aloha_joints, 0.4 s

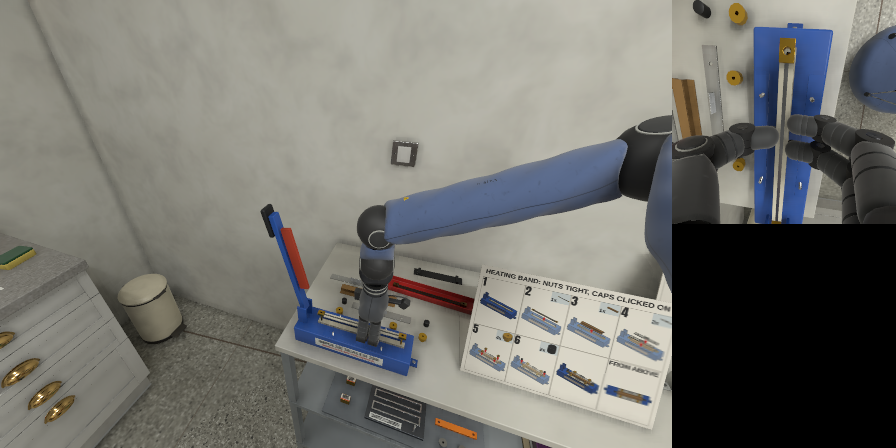R joints 102 19 -115 114 -68 -5 14, 661 -5 99, 11 -2 -99, -98 18 -11, 7, tips 0 -17 158, 15 12 160, -15 12 160. Torso joints 730. Camera 146 11 767, 83 14 -54, 16 -99 0
[1.772, 0.332, -2.008, 1.996, -1.187, -0.087, 0.238, 0.04, 0.000, -0.017, 0.158, 0.015, 0.012, 0.160, -0.015, 0.012, 0.160, 0.730]

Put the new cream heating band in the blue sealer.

[1.758, 0.332, -2.013, 1.987, -1.182, -0.096, 0.239, 0.00, 0.000, -0.012, 0.156, 0.015, 0.009, 0.158, -0.015, 0.009, 0.158, 0.730]
